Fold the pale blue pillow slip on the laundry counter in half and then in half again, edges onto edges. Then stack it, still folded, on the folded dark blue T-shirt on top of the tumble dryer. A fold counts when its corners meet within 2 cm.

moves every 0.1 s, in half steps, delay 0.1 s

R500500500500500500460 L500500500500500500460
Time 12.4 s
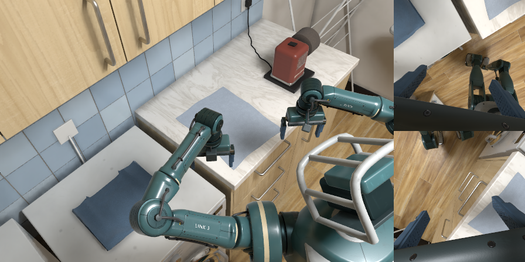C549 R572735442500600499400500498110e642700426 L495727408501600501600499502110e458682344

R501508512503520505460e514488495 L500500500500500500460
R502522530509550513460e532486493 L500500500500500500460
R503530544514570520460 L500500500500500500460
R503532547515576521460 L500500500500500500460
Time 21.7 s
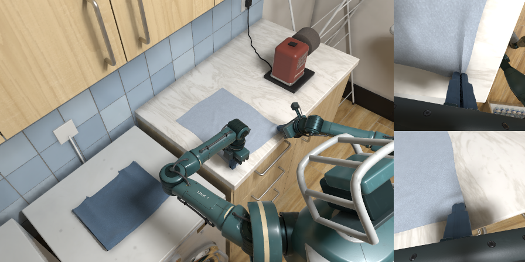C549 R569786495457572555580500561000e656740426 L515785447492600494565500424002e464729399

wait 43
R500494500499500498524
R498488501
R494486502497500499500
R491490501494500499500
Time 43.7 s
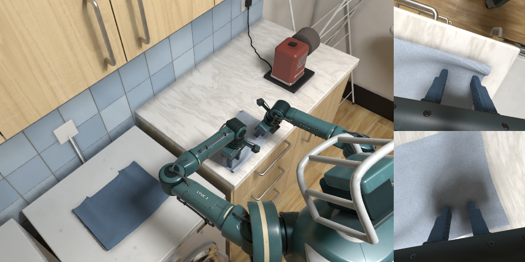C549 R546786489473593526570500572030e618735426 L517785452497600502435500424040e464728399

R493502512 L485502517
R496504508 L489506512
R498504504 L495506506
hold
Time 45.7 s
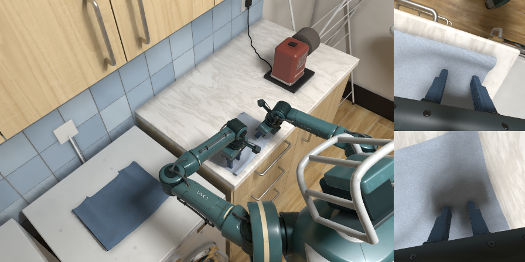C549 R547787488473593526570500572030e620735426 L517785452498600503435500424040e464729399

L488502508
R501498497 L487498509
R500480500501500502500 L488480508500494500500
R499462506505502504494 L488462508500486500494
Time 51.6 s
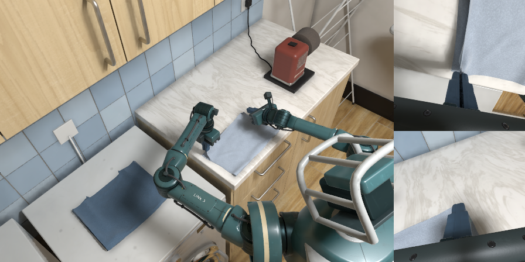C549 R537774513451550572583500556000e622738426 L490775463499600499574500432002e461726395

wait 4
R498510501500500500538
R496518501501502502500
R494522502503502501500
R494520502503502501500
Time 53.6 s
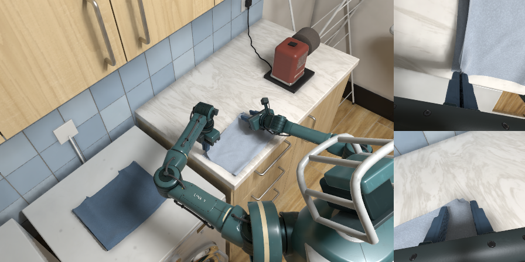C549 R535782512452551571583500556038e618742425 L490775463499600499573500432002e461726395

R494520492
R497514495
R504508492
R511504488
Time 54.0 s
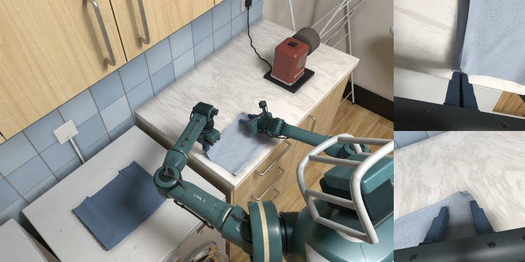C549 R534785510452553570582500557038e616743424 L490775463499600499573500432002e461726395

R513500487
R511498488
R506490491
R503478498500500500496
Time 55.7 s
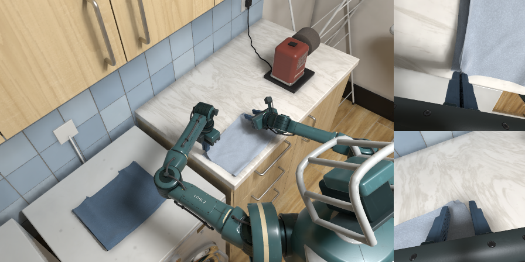C549 R538779512452550572583500555034e623742426 L490775463499600499573500432002e461727395

Re506518505 Le503524505
Re505518504 Le503524505
Re502516503 L500500500e502522503
R500500500e502514503 Le502518503
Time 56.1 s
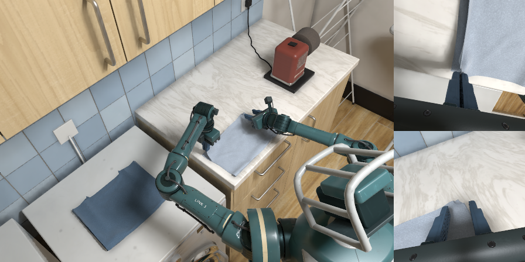C549 R538779512452550572583500555034e624746427 L490775463499600499573500432002e461732395

R500502500e499514503 L500502500
Re501506502
hold
L500500500
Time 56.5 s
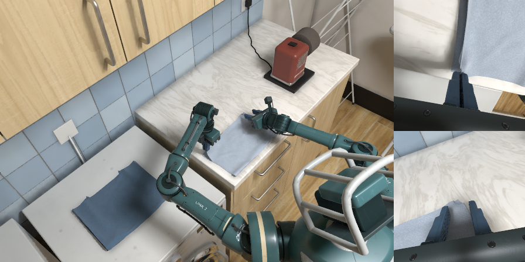C549 R538779512452550572583500555034e625748428 L490775463499600499573500432002e462735396

hold
hold
R490504510500500500503
R479506522
R469508529501500502500
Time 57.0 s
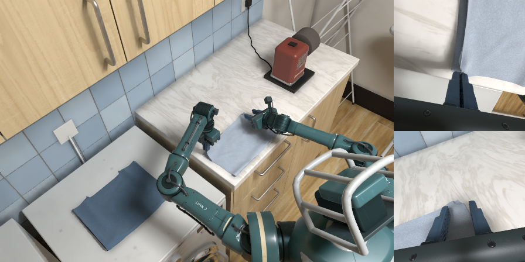C549 R538779513452550572583500555034e623748428 L490775463499600499573500432002e462735396

R467510530503500501496
R476516521503500501500
R486520512
R496520508
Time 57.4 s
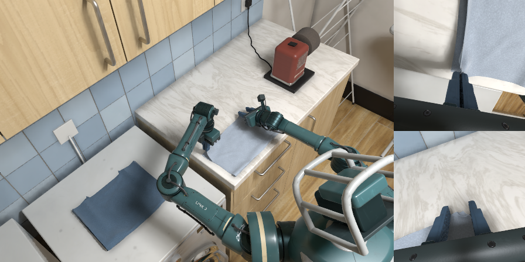C549 R531782518452549573583500555033e607749422 L490775463499600499573500432002e462735396

R498518504
R500512500
R500506500500502500503
R500500500500502500497
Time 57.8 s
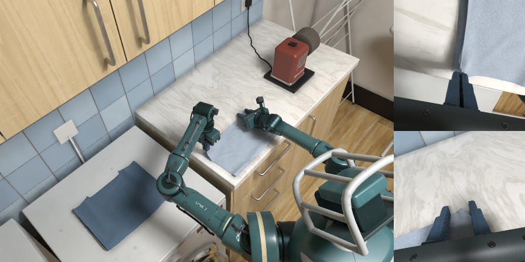C549 R531786519452549573583500555034e605750421 L490775463499600499573500432002e462735396

R499500498500500500496
hold
hold
R500500500
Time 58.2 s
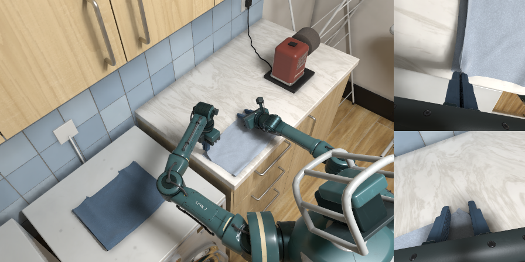C549 R531786519452549573584500555032e605750421 L490775463499600499573500432002e462735396

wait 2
R500500500500500500494
hold
R500500500500500500494
hold
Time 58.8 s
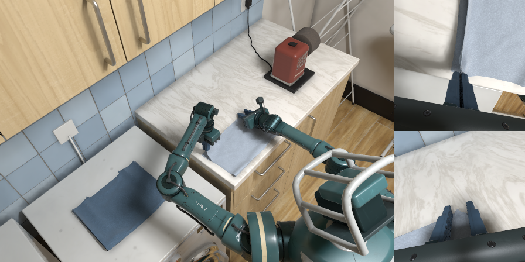C549 R531786519452549573584500555022e605750421 L490775463499600499573500432002e462735396

hold
hold
R500500500500500500494
hold
hold
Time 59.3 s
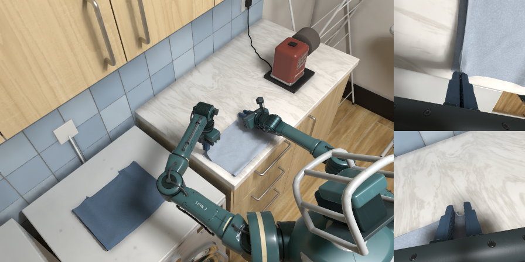C549 R531786519452549573584500555016e605750421 L490775463499600499573500432002e462735396

hold
R500500500500500500494
hold
R500500500500500500497
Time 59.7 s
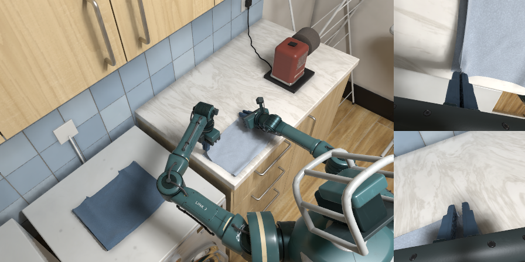C549 R531786519452549573584500555010e605750421 L490775463499600499573500432002e462735396

hold
R501500502500500500505
hold
hold
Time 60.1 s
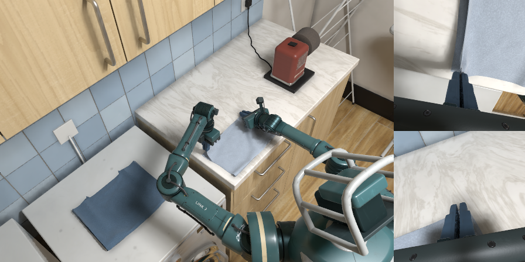C549 R531786519452549573584500555007e605750421 L490775463499600499573500432002e462735396

hold
R499500498500500500497
hold
hold
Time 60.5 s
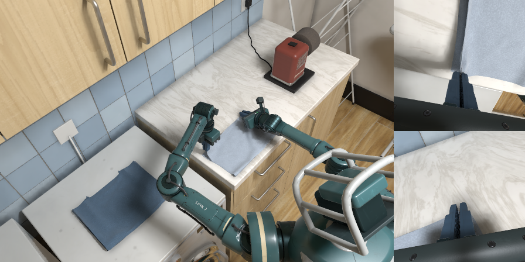C549 R531785519452548573584500555003e605750421 L490775463499600499573500432002e462735396

R501500502500500500497
hold
hold
R500500500500500500504
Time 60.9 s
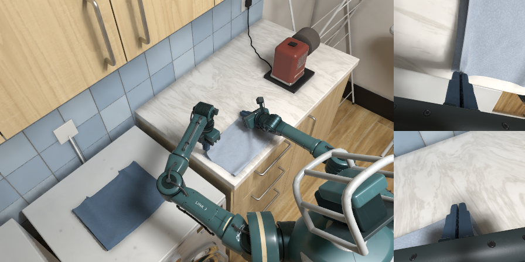C549 R531785519452548573584500555002e605750421 L490775463499600499573500432002e462735396

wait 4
R507488493499500498500 L505494497
R516474484496498498500 L510486490502498499500
R528460474496498498500 L516476484503498498500
R534450465495498496500 L521472481504500495500
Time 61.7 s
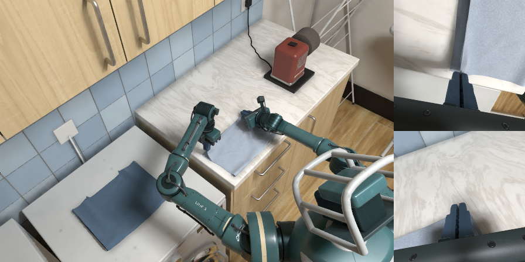C549 R533783517452550572583500555002e611749424 L491774462499600499574500433002e461734395

R539444461494496495500 L524470479504500495500
R539440461492496496500 L526466477504498495500
R542440459492496496500 L530462472505498494500
R542444459492496496500 L535460469505500494500
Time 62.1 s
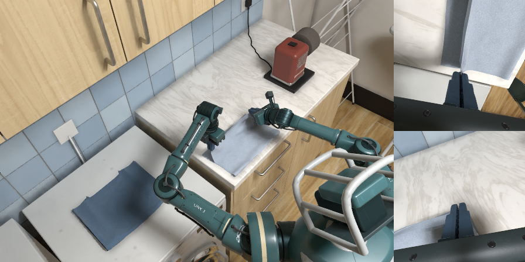C549 R541770509452554569582500557002e631741429 L497766457503600503574500433002e459733392

R545444457491494494500 L541454465505500494500
R547446456491494494500 L546452461507500493500
R547450456493494493500 L548450460507500493500
R545452457493496493500 L548450460507500493500
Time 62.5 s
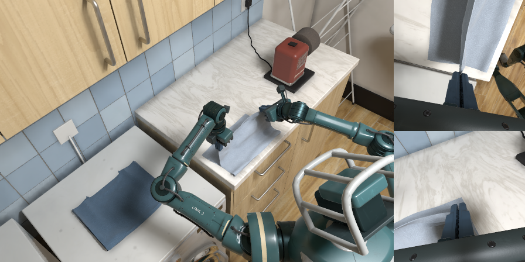C549 R550759501452559565581500559002e641735429 L504758450507599508574500433002e458731390

R540458463492496496500 L541458465505500494500
R531470471493496497500 L531470471505500494500
R512500489 L514502488497502495500e497498495
R493532505500500500500 L496532505489502495500e500504500
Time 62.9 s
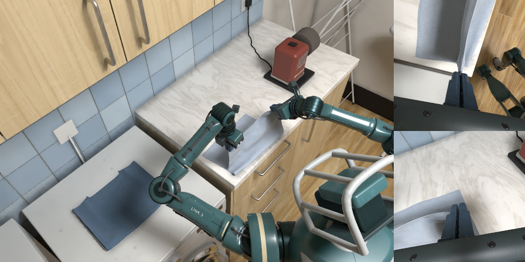C549 R559750493452563561579500561002e651730428 L513749442511599513575500433002e457729389

R482558517 L484558516483502497500
R479568519504502502500e482528505 L478568517483500497500
R474566523505502504500e479532505 L473570521483500497500
R469564526505502504500e471540503 L466568525483502497500
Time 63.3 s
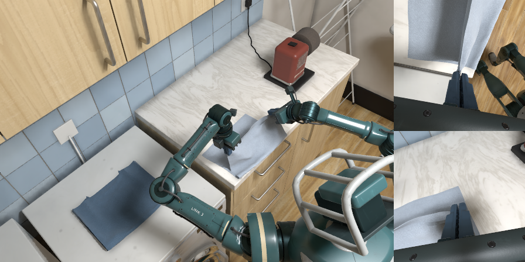C549 R555762496453562562579500561002e647737429 L510761445514599501574490433002e457732389

R461562532505502504500e455534504 L464562532484502499500
R460556537505502504500e452530501 L461556534486500500500
R464540532505502504500e456526499 L464542532488500501500
R471530525505502504500 L469534526491500501500
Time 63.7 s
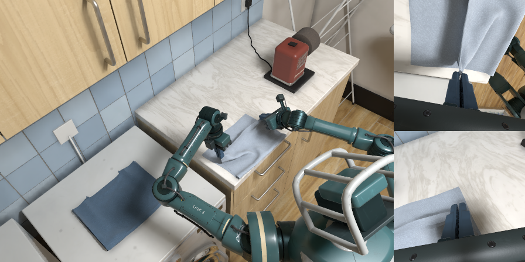C549 R549774502452559564580500560002e640742429 L503772451516598490573482434002e459736392

R483516514 L483518514496500501500
hold
hold
hold
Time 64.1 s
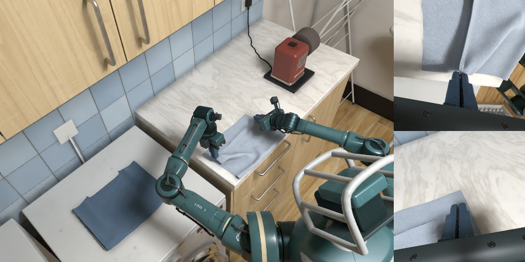C549 R544778505452557566581500559002e635745429 L499777455515598486573479435002e461737395

hold
hold
R501498502
hold
hold
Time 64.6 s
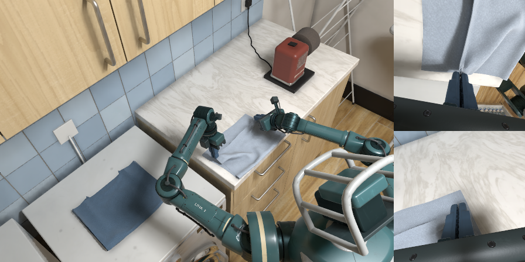C549 R545778505452557566581500559002e635745429 L499777455515598486573479435002e461737395

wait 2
R490506510 L490506507
R480510521501500502500 L482512512
R472514526504502502500 L477518516
R473514528504502502500 L475516517
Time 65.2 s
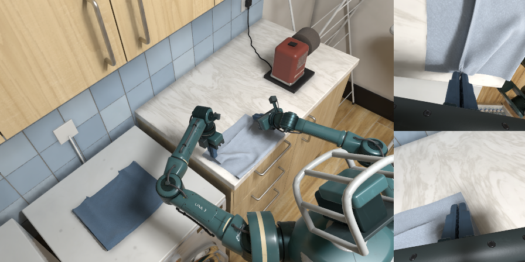C549 R543779507451557566581500559002e631746429 L497778456515598486573479435002e461737395

R472516526504502502500 L475516517
R473514528 L477516516500498500500
R473512528504500502500 L476516514
R475512524504500502500 L477514513
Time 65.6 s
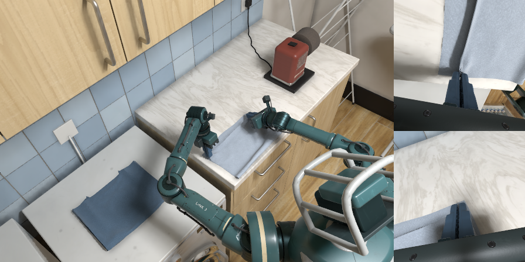C549 R536782514451554568581500558002e617748426 L492782460516598486573479435002e462739396

R486508515 L487510509
R495502506501502502524 L497504502500500500524
R501498502
hold
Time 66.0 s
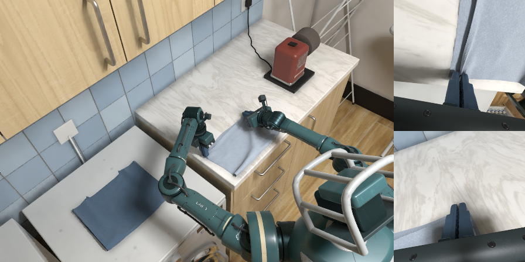C549 R534784517451553569582500558003e612749424 L489783462516598486573479435007e462739397

hold
hold
hold
R500498500500500500508 L498496501
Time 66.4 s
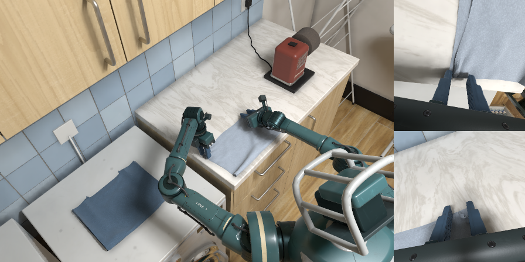C549 R534784517451553569582500558026e612749424 L489783462516598486573479435026e462739397

R500482500 L495480506501502502500
R503468498499500498500 L491464511501506502500
R507464493498500497500 L494462509504516502500
R511472488496500498500 L498470504508526504500
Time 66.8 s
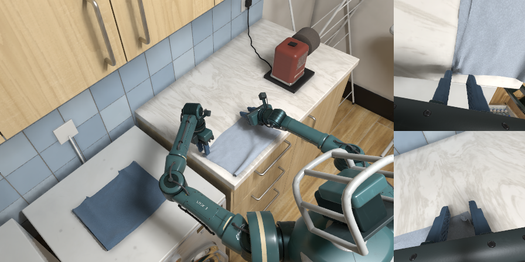C549 R534779516451553569582500558034e613747425 L488778463515598486571480433026e463738398

R511478488496500498500 L503478501511530505500
R513484487495502496500 L504484499511532505500
R511486485495502496500 L504488499509532506500
R514488485495500496500 L506490498509532506500
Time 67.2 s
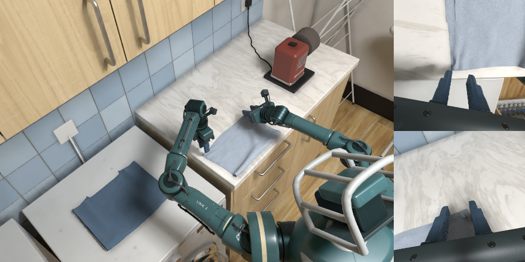C549 R537774513453557568582500557034e619743427 L489774463507599491553489416026e463736397

R513490487495500496500 L508490497509532506500
R513490487496500498500 L506490498511532505500e492492488
R510488486496502498500 L506490498511532505500e492488488
R514490488495502496500 L506490498508530504500
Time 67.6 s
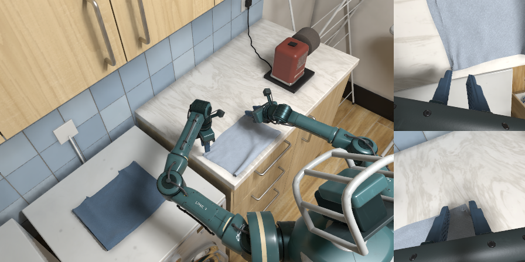C549 R539772510454560566582500557034e622742428 L490772463502600497534497406026e462735396

R507494493 L503494498505518504500
L500498500501506502500
hold
hold
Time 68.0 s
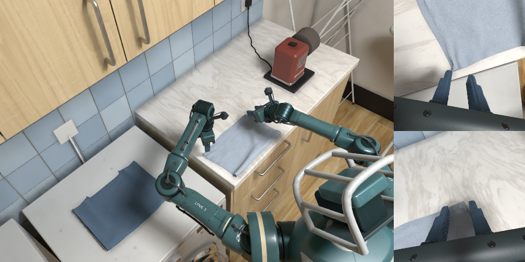C549 R540771509456562565583500556034e624740428 L490771462500600500523500403026e461734395

R495502472498496497496 L502500499500510500514
R489504442494494495500 L502502499502520499500
R486504420493492493500 L501504497502528499500
R483506405492490491500 L502504499503534501500
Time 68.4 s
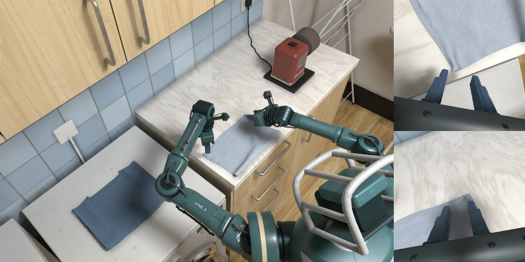C549 R539772501455564562581499559030e627740429 L491771462500600500514500401040e461734395

R483506398489488491500 L503504498501536502500
R481506394489488491500 L503502498501538502500
R481508394489488491500 L502504499503538501500
R480510393489486491500 L502504499503538501500
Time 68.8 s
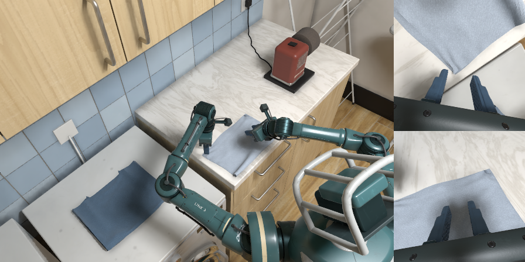C549 R534773477455572553575499566030e631737429 L491772462499600502483502401040e460735394

R480508393488486489500 L502504496500538500500
R480506393489488488500 L503504498500538500500
R480506393490488490500e476482497 L502504499503538501500
R481508394489488491500 L502504499503538501500
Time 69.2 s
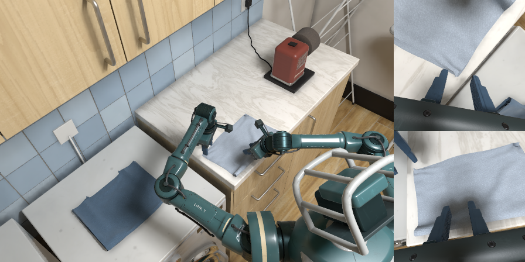C549 R530774457456578544569498572030e630736429 L492773461499600503459502409040e460735394

R482508403489488491500 L502502496503534501500
R483504412490490492500 L502502499500530500500
R486504430493492493500 L502502499500524500500
R492504450494494495500 L502502499500518500500e499496498
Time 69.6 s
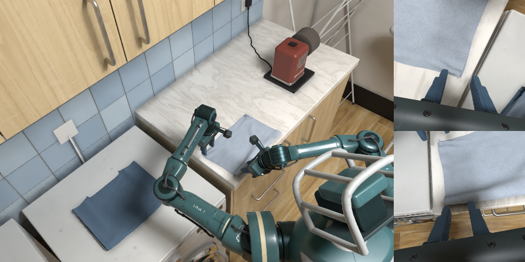C549 R526775435458584534563500578030e623733428 L492773461500600504437503422040e459736393

R495502472 L500502500500510500500
hold
hold
hold
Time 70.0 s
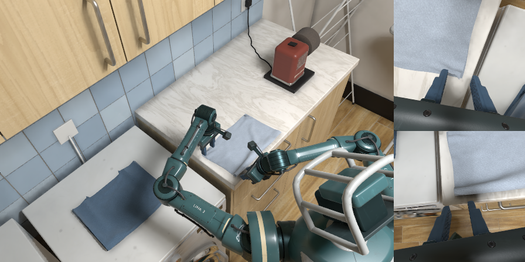C549 R526776432458585533562500579030e622733428 L492773461500600504433503425040e459735393

R482514517 L495516503
R465528531 L490532510
R457536537 L485544513
R461536534 L486544512
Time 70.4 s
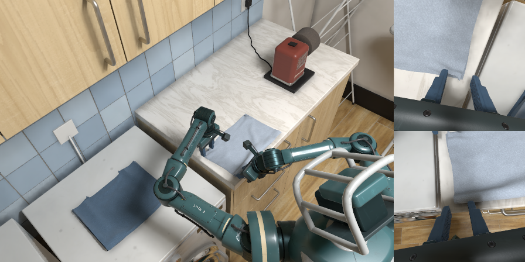C549 R520780437459585532562500579030e617736427 L490779463500600504434503425040e459737393

R476534521 L492540506
R491530508 L497532502
R498518501 L500518500
L500506500
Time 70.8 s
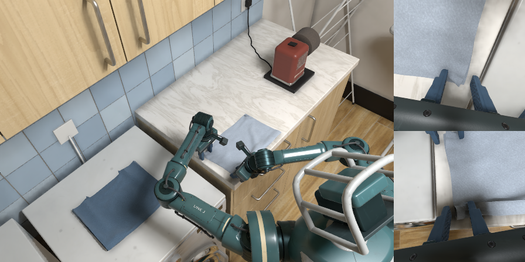C549 R517786440458585533562500579030e614739426 L489785464500600505434503425040e459740392

R500506500
L500506500500500500500
hold
R500506500500500500494 L500506500498500501492
R500504500 L501506502
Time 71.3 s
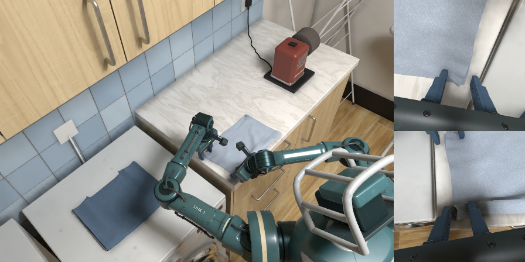C549 R517786440458585533562500579030e614739426 L489785464500600505434504425040e459740392

R499504498497500499493 L502506503498500501484
L501506502
R499504498499500498491 L501506502498500501490
R499504498500500500491 L502506503498500501490
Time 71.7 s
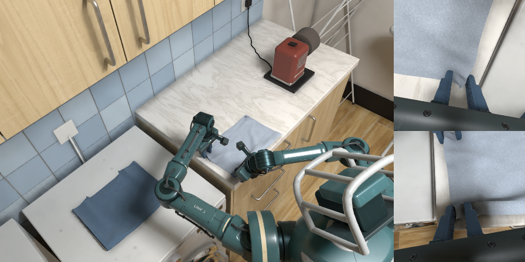C549 R517786440458585533562500579014e614739426 L490785464500600505434504425020e460740393

R499504498500500500497 L501506502498500501492
L501506502500500500493
L501506504
L501506504497500499495
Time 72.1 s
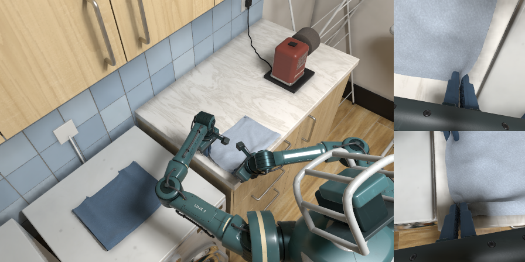C549 R517786440458584533562499579006e614739426 L491785465500600506433504426004e460740394

L503506505
hold
hold
hold
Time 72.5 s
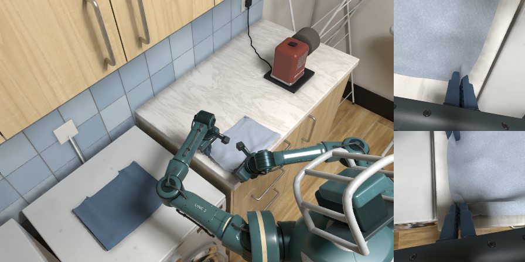C549 R517786440458584534562499579006e614739426 L491785466500600505433503426003e461740395

R508492509 L507492510501500502500
R517478518498498501500 L516476520
R528462530502498503500 L528458530502500503500
R534452535503498505495 L534448535505500504500
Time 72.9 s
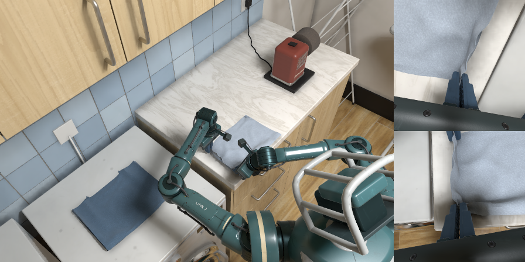C549 R520782443457584533561500579004e618737427 L494780469499600506433503426003e464738398

R539452543503498505500 L539448543508502504500e536466538
R545458552503498505500 L545454552509502506500e544468543
R551466557505498507500 L551462557512500507500
R552470559505498507500 L554472558515500507500
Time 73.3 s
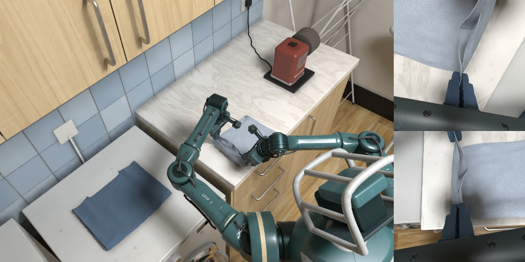C549 R528773452454582535560500580003e626735428 L502771478495599510433504426003e470733405

R553482560505498507500 L553484560517500508500
R553494560505498507500 L553496560517500508500
R553510560505498507500 L552510559517500508500
R552520559505498507500 L552522559517500508500
